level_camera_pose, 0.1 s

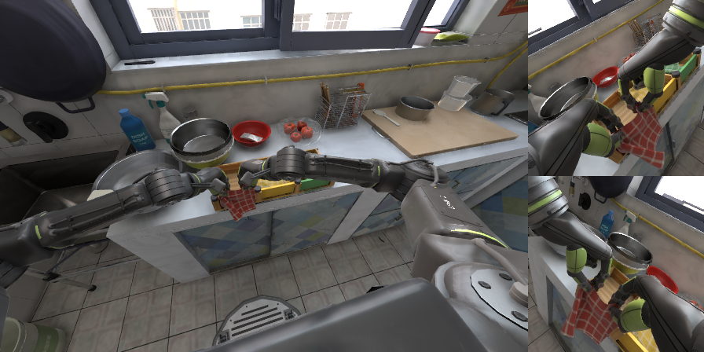R -58 459 362, -25 97 -3, -57 -12 81, 0, tips 17 47 121, 23 59 125, 8 57 125, -10 43 56, -22 42 51. L -131 462 344, 23 97 9, -12 11 -99, 0, tips 19 -44 122, 24 -60 126, 7 -56 125, -10 -43 56, -22 -42 51. Base. Head -15 48. Camera 605, 0 74 67, 100 0 0
R485615341475597497443488581000t500500500i500500500m500500500r500500500l500500500 L467616336523597509488511401000t500500500i500500500m500500500r500500500l500500500 B500500500 E500500

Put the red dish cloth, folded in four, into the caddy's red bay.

R485618343476597497443488581000t502524487i497482492m497485492 L467618339523597509488512401000t500473486i496519492m498515492l501501500 E499500
